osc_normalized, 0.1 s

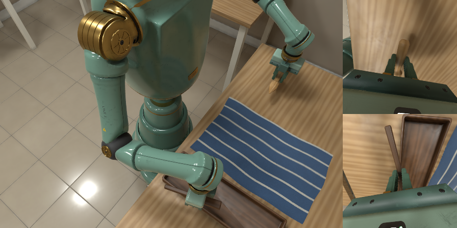R 387 -321 99, 1 -1 -100, -30 95 -1, 12. L 384 292 70, 0 0 -100, 100 6 0, 22. Base. Camera 452 -533 878, -33 43 -84, 80 60 0

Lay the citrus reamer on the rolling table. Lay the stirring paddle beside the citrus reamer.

[-0.001, 0.090, 0.022, -0.001, 0.003, 0.076, 0.85, 0.021, -0.033, 0.011, 0.000, 0.000, 0.000, 0.68, 0.000, 0.000, 0.000]
